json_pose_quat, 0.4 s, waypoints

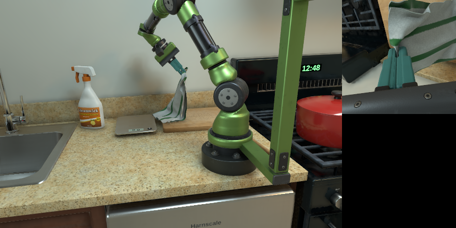R 70 -385 229, -64 3 -77, 77 -3 -64, 3. Camera 271 681 394, -13 -94 -31, -99 15 -4
{"arm": {"position": [0.070, -0.385, 0.229], "rotation": [0.244, -0.680, -0.651, 0.235], "gripper": 0.003}}

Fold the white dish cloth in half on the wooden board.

{"arm": {"position": [-0.001, -0.381, 0.164], "rotation": [0.240, -0.681, -0.652, 0.228], "gripper": 0.004}}
